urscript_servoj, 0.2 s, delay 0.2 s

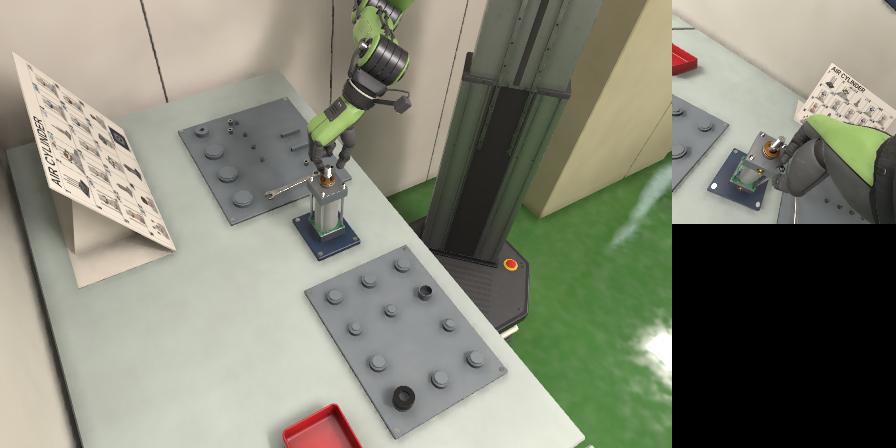R joints -9 31 122 -92 62, 400 -346 160, -1 4 -100, 62 -78 -3, 8, tips 15 31 124, 15 63 125, 7 44 75, -10 40 65. Torso joints 901. Base. Camera 1123 -170 881, -62 -14 -77, -26 97 3
servoj([-0.1539, 0.5332, 2.1224, -1.6117, 1.0882])
rq_move(234)
set_thumb([0.015, 0.031, 0.124])
set_index([0.015, 0.063, 0.125])
set_middle([0.007, 0.044, 0.075])
set_ring([-0.010, 0.040, 0.065])
set_torso([0.901])
set_base([0.000, 0.000, 0.0000])

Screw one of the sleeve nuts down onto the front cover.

servoj([-0.1701, 0.5376, 2.1312, -1.5704, 0.9913])
set_index([0.016, 0.063, 0.125])
set_middle([0.007, 0.044, 0.074])
set_base([0.000, 0.000, 0.0003])
